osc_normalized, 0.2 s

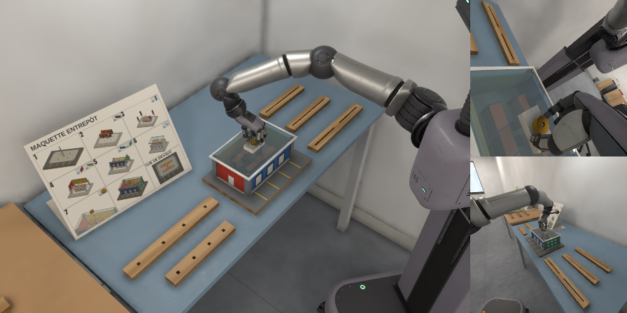R 453 -371 867, 0 0 -100, -85 53 0, 16, tips 13 19 104, 13 59 105, 6 37 62, -8 34 56. Base. Camera 697 658 1809, -13 -71 -69, -98 18 -1

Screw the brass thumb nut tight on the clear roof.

[-0.001, 0.002, 0.000, -0.001, -0.012, -0.027, 0.71, 0.001, 0.016, 0.000, 0.000, -0.017, 0.000, 0.000, 0.000, 0.000, 0.000, 0.000, 0.000, 0.000, 0.000, 0.000]
